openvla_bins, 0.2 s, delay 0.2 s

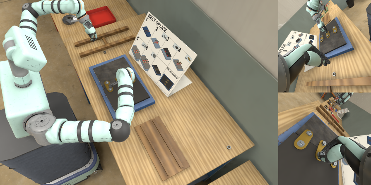R -102 -53 1205, 0 57 82, -25 -80 55, 4, tips 12 28 104, 13 53 105, 6 37 56. L -279 -315 1270, -2 55 83, -78 -53 34, 0, tips 11 -49 99, 17 -33 102, 4 -37 102. Base. Camera 1887, 0 -55 -83

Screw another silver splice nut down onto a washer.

128 128 129 128 173 196 0 128 128 128 128 128 128 128 129 127 128 128 128 128 128 128 0 128 128 128 128 128 128 128 128 128 128 128 128
